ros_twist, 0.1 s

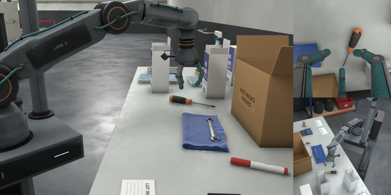R 184 680 106, 1 7 -100, -16 98 7, 65, tips 0 -42 146, 34 20 146, -34 20 146. Camera 850 -160 380, -70 65 -30, 68 74 0

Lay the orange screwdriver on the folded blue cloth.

twist: {linear: {x: -0.113, y: 0.065, z: -0.043}, angular: {x: 0.07, y: -0.05, z: 0.52}}
gripper: {position: 0.066}
thumb: {thumb_x: 0.000, thumb_y: 0.000, thumb_z: 0.000}
index: {index_x: 0.000, index_y: 0.000, index_z: 0.000}
middle: {middle_x: 0.000, middle_y: 0.000, middle_z: 0.000}
